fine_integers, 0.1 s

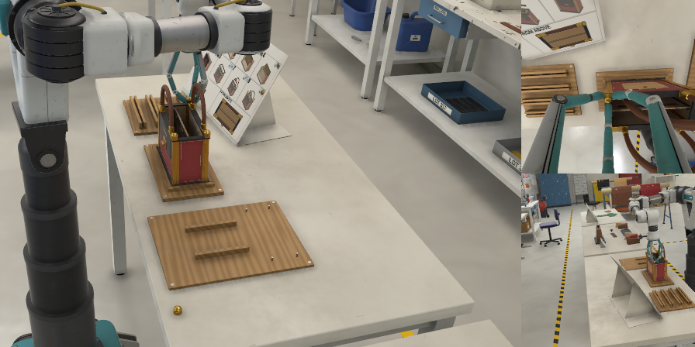R 422 218 161, 0 0 -100, -65 -76 -1, 17, tips 0 -16 199, 13 7 199, -12 7 199. Base. Camera -138 -1256 909, 41 75 -53, 90 -43 8
42170,21770,16086,-29438,10812,-36,1706,0,-1558,19929,1347,701,19896,-1190,743,19906,0,0,0

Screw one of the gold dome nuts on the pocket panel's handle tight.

42105,21802,16105,-30649,6608,-5,2178,0,-1858,19929,1647,901,19896,-1344,821,19909,-5,-8,-1
